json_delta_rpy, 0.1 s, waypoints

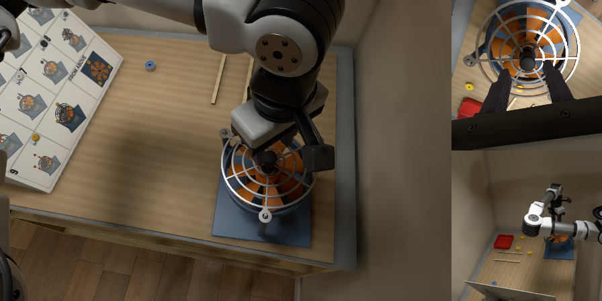R 468 -297 220, 0 0 -100, -57 82 -1, 44. Base. Camera 274 -255 605, 44 7 -90, 2 -100 -6

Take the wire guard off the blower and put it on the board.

{"arm": {"position": {"x": -0.9, "y": 0.1, "z": -0.4}, "rotation": {"roll": 0.1, "pitch": 0.3, "yaw": -0.3}}, "base": {"forward": 0.6, "left": -0.7, "turn_left": 0.0}}
